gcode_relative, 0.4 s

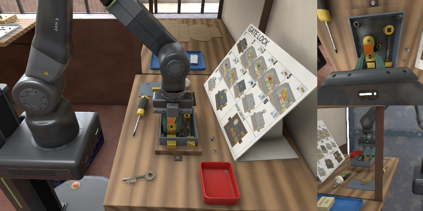R 448 -21 49, 0 0 -100, 100 0 0, 28. Camera 436 -558 537, -4 80 -60, 100 4 -1

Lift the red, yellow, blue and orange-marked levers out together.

G91 G1 X-0.4 Y-0.1 Z22.4 A0.0 B0.0 C0.0 S0.0
